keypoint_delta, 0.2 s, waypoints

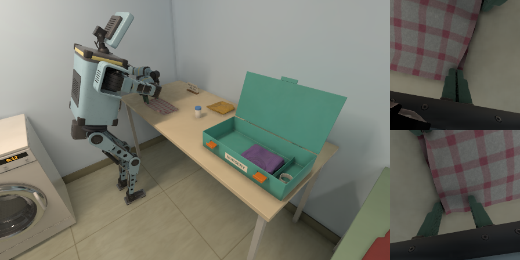R -463 732 1613, 7 100 -4, 61 -7 -79, 48. L -377 724 1698, -2 99 -11, -65 7 76, 2. Base. Camera 1547, -1 55 84, 100 2 0

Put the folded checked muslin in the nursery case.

R501504500499500499499500499 L500500499503500499497500505 B500500500
